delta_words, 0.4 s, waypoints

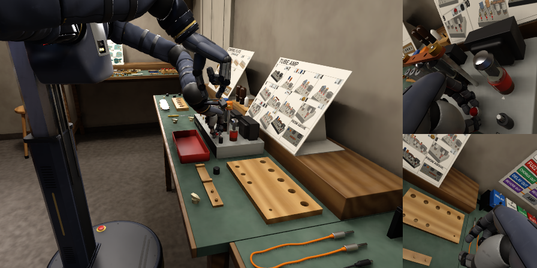R 25 138 587, 0 100 0, 100 0 6, 6, tips 15 32 124, 15 62 125, 6 43 74, -10 40 66, -21 39 60. L 58 380 921, 6 99 8, -57 10 -82, 10, tips 16 -33 124, 24 -60 125, 6 -56 124, -10 -40 64, -21 -39 57. Base. Camera 450, 0 38 92, 100 0 0

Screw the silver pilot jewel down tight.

R right 0 open 1t500500500i500500500m500500500r500500500l500500500 L right 0 cw 22 close 1t500501500i500500500m501499500r500500499l500499500 B500500500
